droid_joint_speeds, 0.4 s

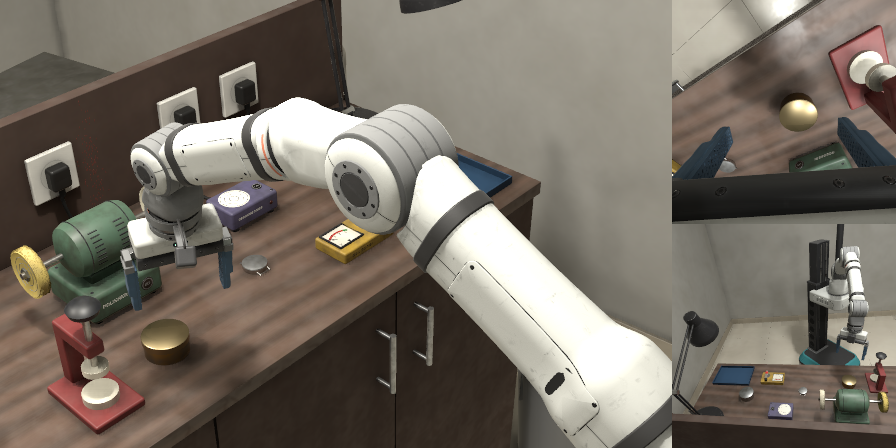R joints 45 56 59 -5 55 27, 571 -537 946, 6 -17 -98, 94 35 0, 110. Torso joints 530. Camera 359 539 1763, 0 -83 -56, -100 2 -3

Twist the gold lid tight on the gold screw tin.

done
